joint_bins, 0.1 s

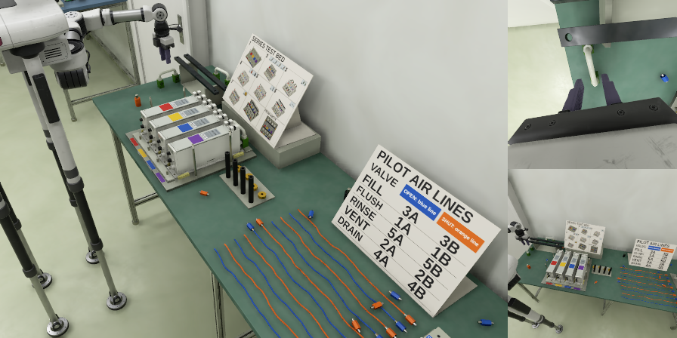R joints -77 97 88 96 83 91 -28, 707 251 133, 0 0 -100, 14 -99 0, 34. Torso joints 669. Base. Camera -17 -1616 1082, 42 64 -64, 84 -55 1

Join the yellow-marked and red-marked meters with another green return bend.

128 127 130 128 129 127 130 78 128 128 128 128
